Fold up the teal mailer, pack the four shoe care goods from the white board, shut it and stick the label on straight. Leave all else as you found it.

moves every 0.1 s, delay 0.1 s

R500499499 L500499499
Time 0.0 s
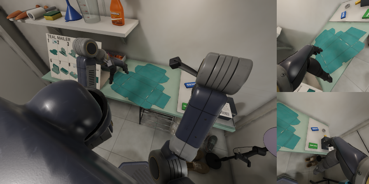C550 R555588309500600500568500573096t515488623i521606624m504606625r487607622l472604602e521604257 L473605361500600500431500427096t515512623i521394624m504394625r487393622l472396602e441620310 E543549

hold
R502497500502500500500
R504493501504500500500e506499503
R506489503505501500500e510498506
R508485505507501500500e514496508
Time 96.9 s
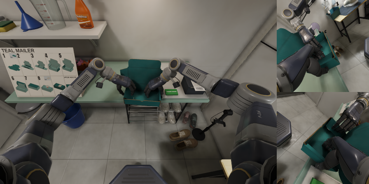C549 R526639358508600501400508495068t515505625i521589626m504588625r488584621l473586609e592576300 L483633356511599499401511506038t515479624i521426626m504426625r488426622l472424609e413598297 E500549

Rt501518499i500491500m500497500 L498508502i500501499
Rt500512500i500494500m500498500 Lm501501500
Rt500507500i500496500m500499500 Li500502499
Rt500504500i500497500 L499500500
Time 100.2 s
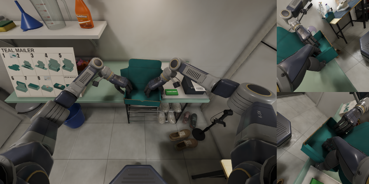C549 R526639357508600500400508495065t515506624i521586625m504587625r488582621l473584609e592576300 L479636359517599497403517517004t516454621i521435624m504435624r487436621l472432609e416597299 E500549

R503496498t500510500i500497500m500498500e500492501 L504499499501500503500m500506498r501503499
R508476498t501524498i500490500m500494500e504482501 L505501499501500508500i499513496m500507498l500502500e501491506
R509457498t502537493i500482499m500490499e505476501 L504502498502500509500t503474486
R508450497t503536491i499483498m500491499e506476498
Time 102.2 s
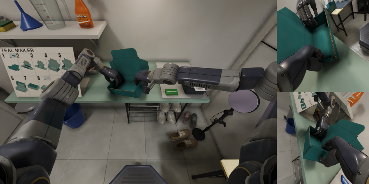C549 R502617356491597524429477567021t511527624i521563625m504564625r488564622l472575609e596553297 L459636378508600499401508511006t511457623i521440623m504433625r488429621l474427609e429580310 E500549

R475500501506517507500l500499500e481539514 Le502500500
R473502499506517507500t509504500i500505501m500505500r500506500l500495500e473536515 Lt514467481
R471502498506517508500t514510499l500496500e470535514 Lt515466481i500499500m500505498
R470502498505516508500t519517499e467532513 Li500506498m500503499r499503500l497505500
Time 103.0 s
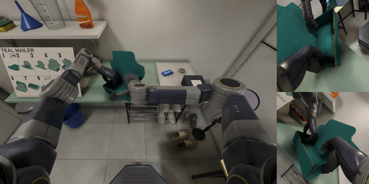C549 R485617357493591541471458586055t489498619i521569626m504569625r488569621l473572609e576577308 L455636379505600499400505508006t505464623i520447620m504439623r488431620l474427609e429578311 E500549

R449518508515511508500t547555497e437525503 Lt517459481i500499500
R500500500500500500500t553558498 L500500498500500500500r500503500
R510493501497497500500t557558501 L502500497t526452483l500502500
Rt549559496 Ll500502500
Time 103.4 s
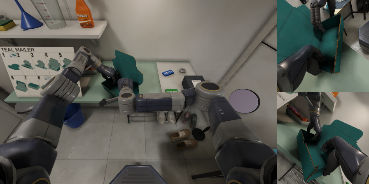C550 R479621354497589546481454587060t484494617i521569626m504569625r488569621l473572609e566583309 L456634380508600501401508512011t492470621i520446620m504442622r488434620l473430609e432576311 E500549

R488500506t542555491 Lt523457483r500502500l499502500
Lr500503500
Rt540554490
R492497508504501504500t540554490
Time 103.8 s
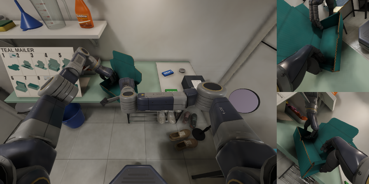C550 R481621354498589545480456587054t497500622i521569626m504569625r488569621l472572610e566583309 L451635380506600501401506509009t494467621i520446620m504442622r488436621l474428609e430576311 E500549

Rt539554490 Lr500503499
hold
R490496508
hold
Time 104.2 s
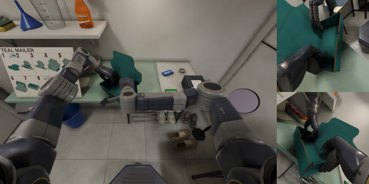C550 R481621354499589545480456587055t500499622i521569626m504569625r488569621l472572610e566583309 L451634380506600501401506509009t494468621i520446620m504442622r488436621l474428609e430576311 E500549

hold
hold
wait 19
R489488505505502505500e490497502
R486481500505503505500
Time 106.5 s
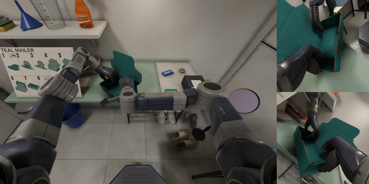C550 R481621354499589545480456588055t500499622i521569626m504569625r488569621l472572610e566583309 L452634380506600501401506510009t494468621i520446620m504442622r488436621l474428609e430576311 E500549

R479485493504506505500 L506506497
R473493486504508505500 Ll498503500
R471497482504510505500 Lr499503499l497503500
R474498483504510504500e457506497 Ll495503500
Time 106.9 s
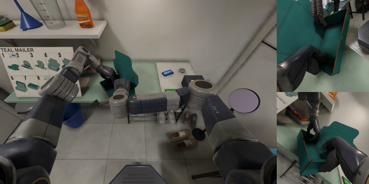C550 R476617348501589545485455588055t500499622i521569626m504569625r488569621l472572610e558582310 L453633379508600501401508513007t491466619i520446620m504442622r489433621l477425609e430575311 E500549

R482498492504507504500e472503498 L496512501498490503500r498504499l493504501
Lr498503500l492504501
Lt533460488
Lr497503500
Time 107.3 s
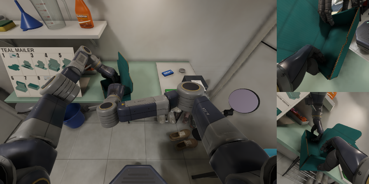C549 R471618341504589546492455589051t507503624i521569626m504569625r488569621l472572610e548584310 L455632378508600501402508519006t484465617i520446620m504442622r491431621l481420607e432575311 E500549

L491514504
Rt529551488
hold
hold
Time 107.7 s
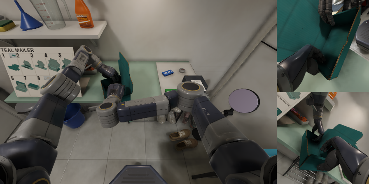C550 R470618341504589545492455589051t509502624i521569626m504569625r488569621l472572610e548584310 L456632378508600501402507520006t484465617i520446620m504442622r491431621l481420607e432575312 E500549

hold
hold
hold
L489516504
hold
hold
hold
hold
hold
hold
hold
hold
hold
hold
Rt527551488
Lr497503500
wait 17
Rt526551488
hold
hold
hold
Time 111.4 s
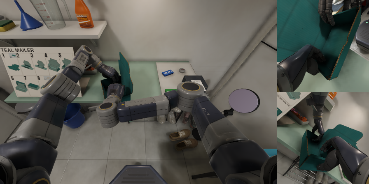C550 R470618341504589545492455589051t509502624i521569626m504569625r488569621l472572610e548584310 L456632378508600501402507520006t484465616i520446620m504442622r491431621l481419607e432575312 E500549

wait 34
Rt525551488
R496496508503502503500t514516500i500494500m500495500r500495500l500495500
R497498506499502503500t508508500
R498501503496500503500t508506501i500493500l500495500
R500504499494498502500t511501501i500493499m500495500r500495500l500494500 Lr497503500
R504504498493496501500t513501501i500493499m500495500r500495500l500494500 L493509505l492506502
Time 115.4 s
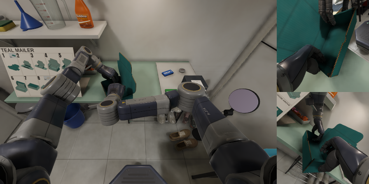C550 R470619341502591541491459591049t502500623i521563626m504564625r488565621l472567610e549584310 L455633378508600500402508517001t490460618i520446620m504442622r491429621l481418607e432576311 E500549

R509506497493494501500t512501502i500494500m500495500l500494500 L497506504t525467487
R515507497493491501500i500496500m500495500r500495500l500494500e528502498 L502502503t523469487m500503499r498506499l494506502
R520508498492490499500i500495500m500495500r500495500l500494500e535501497 L504502502t519472488i500502500m500510497r499507498l497505501
R523507501492488499500t501500500i500495500m500495500r500495500l500494500e539501494 L503502500t514475488i500512496m500513495l499502500
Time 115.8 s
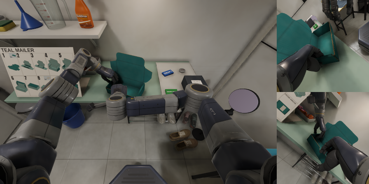C549 R474621339498595531482469593042t514500624i521556626m504559625r488560621l472560610e558585310 L454636379507600499401507509000t501452619i521440622m504434624r488429622l474423609e429578311 E500549

R522506505492487499500t501499500i500496500m500495500r500495500l500495500e540498493 L503503499t513475488r500505499l499501500
R522505510493486498500t500498500m500495500r500495500 L504503498t512474488
R520504513493486498500t500507500i500496498m500499499 L505503498t511474487i499510496l500501500
R519504514493485498500t500501500i500499500m500498500 L505503497
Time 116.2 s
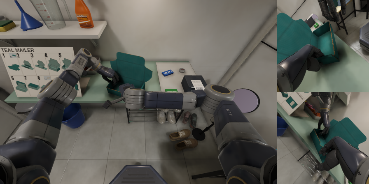C549 R483624341496598519463480591037t515499625i521551626m504552625r488553622l472553610e574584307 L455635380506600500400506507000t500453620i522441622m504436624r488430622l474424609e427579310 E500549

R520504515493484498500t500503499 L505503497499500500500t510474487r500505499
R521503518494484497500t500507500 L504503497t509475488
R520504519494484496500t500507500 L505504496
R520507520494484496500t500508500e509489498 L504504496t508475488r501504499l498501500
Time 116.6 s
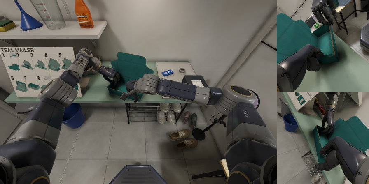C549 R491626347496600508442491581030t515504624i521550626m504548624r488551622l472553610e585581303 L456636380506600499400506506000t499453620i521441622m504436624r488430622l474424609e428579310 E500549

R519508520494484496500t500511500e504491500 L502505496
R519509521496484496500t500515500e501497500 L503505497t506475488l499501500
R519510521498485498500t500514500 L502506497i499514495m501512495r500501500l500502500
R519511521500486499500t500513500 L502506497
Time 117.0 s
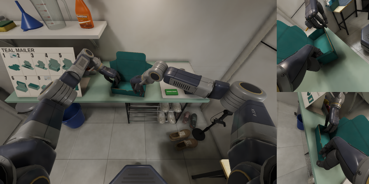C549 R498627356500600500424500565015t515517625i521550626m505544621r488551622l472553610e588577303 L458636380507600499400507506002t500454620i521437623m504436624r489433621l473425609e428580310 E500549

R518512521501487500500t500511500 L502507496i499514495m501509496r499503499l500502500
R516513521500487500500t500509500 L502507496
R515514522500487500500t500509500 L502508496499501501500
R514515522500488499500t500508500 L502508496i500520493m501511495r500500501l500502500
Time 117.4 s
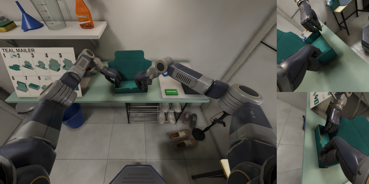C549 R504628365499600502412498548000t515531625i521550626m505541618r488551622l472553610e587581303 L459636380507600500400507505004t501453621i520433624m504435624r488435620l473427609e427581310 E500549

R513516521500489499500t500508499 L502508497498501501500i500520493m501510496r500502500
R512517520500489500500t499509499 L502508497
R510518518500490500500t500515495i500494498m499510508 L502509497t503475487r500503499l500502500
R509518517499491499500t502527488i499487494m499507507 L501509497499502501500
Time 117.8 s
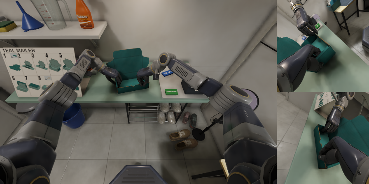C549 R507628374497600504405495531000t516537625i521550626m505539616r488551622l472553610e581583306 L461636380507600499400507504006t503454621i520431624m504435625r488437621l473429609e427582311 E500549

R509519516499492498500t504538479i498481490m500504506 L501509496
R507518512499494499500i497481490
R507517507t504532482i496477489m499507508r500496500l500496500 Li501524492m501509496r500501500l500502500
R506517504t504531482
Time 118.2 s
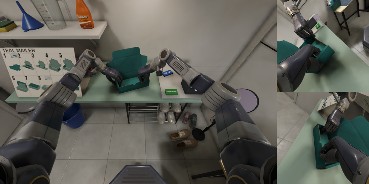C549 R508629380496600506402495520000t516545623i522551626m505536613r488551622l472553610e574582309 L461636380508600500400508504007t505454621i520429625m504435625r488438620l473431609e426583310 E500549

R506517503498500499500
hold
Lt501474486m501509497r500501500l500502500
R504514503
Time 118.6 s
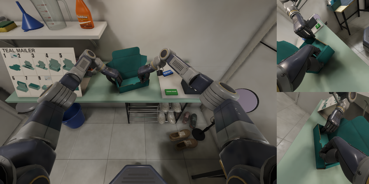C549 R508629380495600505402494519000t516545623i522551626m506535613r488547622l472549610e573582309 L461636380508600500400508503007t505454622i520429625m505435624r488439620l473432609e426583310 E500549

R500507504
R496499505e492493504
R492490503e492488505 L500509496m500508497r500501500l500502500
R491480502 Lt513470483i499520495m499509497
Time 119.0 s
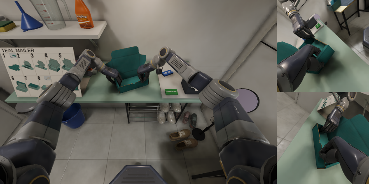C549 R507628381497600504402496519000t516545623i522550626m505536616r488547622l472549610e571580309 L461635379508600500400508503008t507455622i521429625m506435625r488440620l473434609e425582309 E500549

R493471499m499506505
R496471498 Lm499508497r500499501
R499484497t504527485i497481491r500504500l500504500 Lt507474485i500520494m500510496r500501500
hold
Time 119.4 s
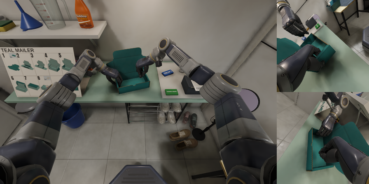C549 R505618381496600504402496519000t515546622i522551626m505538617r488547622l472549610e571574310 L461636379508600499400508505005t511452621i520430625m505434625r488439621l473436609e426583309 E500549

hold
Rt504527484i497479490 Lt505475486l499499500
Rt502516492i497486493m499506504
Rt504527484i497479489m500503502
